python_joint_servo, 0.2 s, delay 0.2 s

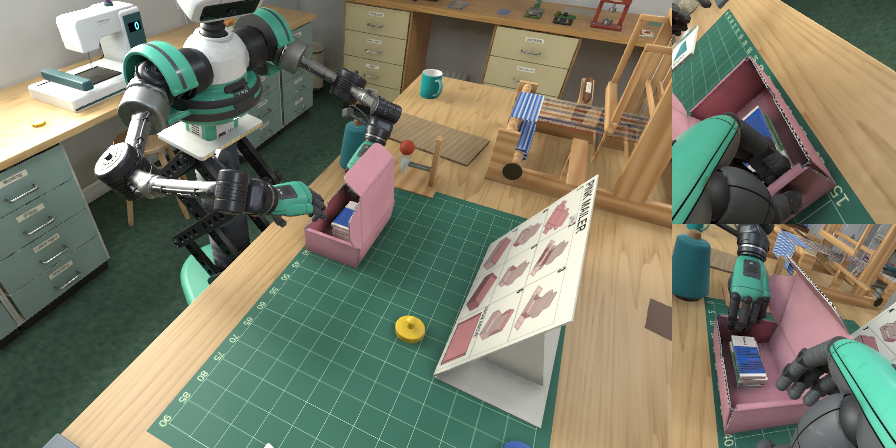R joints 67 56 -39 69 116 -90 -47, 535 -309 1033, -15 34 -93, 47 85 24, 46, tips 15 16 124, 21 78 125, 4 78 125, -12 78 121, -27 94 107. L joints 71 18 -58 76 85 -77 -43, 531 -36 932, 0 0 -100, 0 100 0, 3, tips 16 -39 123, 19 -57 125, 4 -57 125, -12 -56 121, -28 -55 109. Torso joints 249. Base. Camera 979 -888 1615, -39 66 -64, 85 53 3
right.servo_j([1.171, 0.984, -0.675, 1.212, 2.021, -1.565, -0.822])
right.gripper.move(0.046)
right.move_thumb(0.015, 0.016, 0.124)
right.move_index(0.021, 0.078, 0.125)
right.move_middle(0.004, 0.078, 0.125)
right.move_ring(-0.012, 0.078, 0.121)
right.move_little(-0.027, 0.094, 0.107)
left.servo_j([1.243, 0.315, -1.016, 1.329, 1.478, -1.340, -0.744])
left.gripper.move(0.003)
left.move_thumb(0.016, -0.039, 0.123)
left.move_index(0.019, -0.057, 0.125)
left.move_middle(0.004, -0.057, 0.125)
left.move_ring(-0.012, -0.056, 0.121)
left.move_little(-0.028, -0.055, 0.109)
torso.move(0.249)
base.move(0.000, 0.000, 0.000)

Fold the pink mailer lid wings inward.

right.servo_j([1.158, 1.015, -0.631, 1.183, 2.059, -1.465, -0.600])
right.move_middle(0.004, 0.077, 0.125)
right.move_ring(-0.012, 0.077, 0.121)
right.move_little(-0.028, 0.089, 0.109)
left.servo_j([1.243, 0.316, -1.016, 1.330, 1.476, -1.340, -0.742])
left.gripper.move(0.000)
left.move_thumb(0.018, -0.069, 0.108)
left.move_index(0.020, -0.038, 0.117)
left.move_middle(0.004, -0.049, 0.121)
left.move_ring(-0.012, -0.053, 0.120)
left.move_little(-0.027, -0.054, 0.109)
